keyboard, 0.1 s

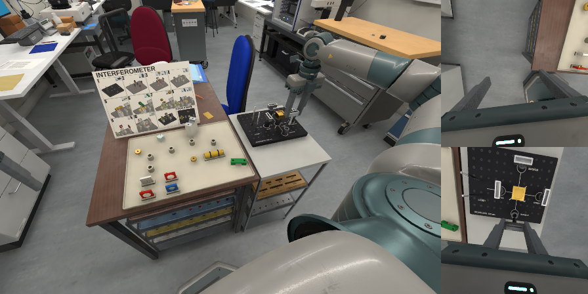R 313 451 607, 0 100 -1, 96 0 26, 48. L -542 398 192, 0 100 0, 87 0 50, 128. Camera 1336, 0 74 67, 100 0 0

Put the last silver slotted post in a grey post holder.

R> a1 f6 x10
